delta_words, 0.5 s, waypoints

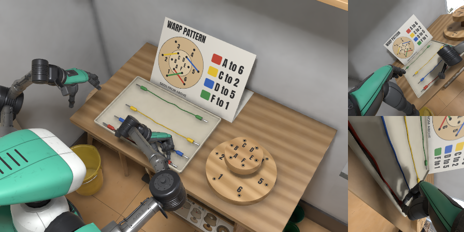R -90 1327 781, 38 74 -56, 58 28 76, 0, tips 15 40 123, 16 55 124, 7 45 65, -10 42 58, -22 41 53. L -366 1082 899, 0 100 0, -72 0 -69, 96, tips 15 12 123, 21 -106 124, 4 -106 125, -13 -107 122, -28 -104 102. Base. Camera 1356, -4 80 59, 100 5 0

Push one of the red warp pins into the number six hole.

R right 8 down 1 away 10 tipaway 0 open 1t500503499i500497499m500500500r500500499l500500499 L right 0 B500500500
